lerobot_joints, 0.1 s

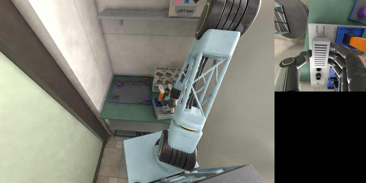R joints 30 29 -1 142 12 7 -36, 410 -200 133, 4 0 -100, 99 -10 4, 45, tips 0 -35 175, 30 33 178, 0 33 178, -30 33 178. Torso joints 605. Base. Camera 15 186 952, 62 -14 -77, -22 -98 0
{"j1.pos": 29.8, "j2.pos": 29.3, "j3.pos": -0.8, "j4.pos": 142.0, "j5.pos": 11.5, "j6.pos": 7.0, "j7.pos": -36.1, "grip.pos": 30, "thumb_x.pos": 0.0, "thumb_y.pos": -35.1, "thumb_z.pos": 175.3, "index_x.pos": 30.3, "index_y.pos": 33.2, "index_z.pos": 177.7, "middle_x.pos": 0.0, "middle_y.pos": 33.2, "middle_z.pos": 177.6, "ring_x.pos": -30.3, "ring_y.pos": 33.3, "ring_z.pos": 177.5, "t1.pos": 605.3, "forward.pos": 0.0, "left.pos": 0.0, "turn_left.pos": 0.0}

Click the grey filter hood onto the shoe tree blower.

{"j1.pos": 30.1, "j2.pos": 29.1, "j3.pos": -0.6, "j4.pos": 142.3, "j5.pos": 11.5, "j6.pos": 6.9, "j7.pos": -36.2, "grip.pos": 20, "thumb_x.pos": 0.0, "thumb_y.pos": -19.0, "thumb_z.pos": 171.3, "index_x.pos": 30.3, "index_y.pos": 23.4, "index_z.pos": 175.7, "middle_x.pos": 0.0, "middle_y.pos": 23.4, "middle_z.pos": 175.6, "ring_x.pos": -30.3, "ring_y.pos": 25.0, "ring_z.pos": 175.7, "t1.pos": 605.3, "forward.pos": -0.1, "left.pos": 0.0, "turn_left.pos": 0.0}
